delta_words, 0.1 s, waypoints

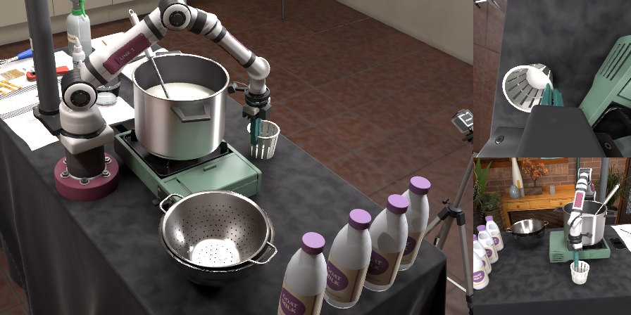R 126 975 1422, 6 100 8, -60 10 -79, 1. Camera 1044, 4 59 81, 100 -7 0

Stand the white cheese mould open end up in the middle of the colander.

R up 23 near 1 tipleft 1 close 1
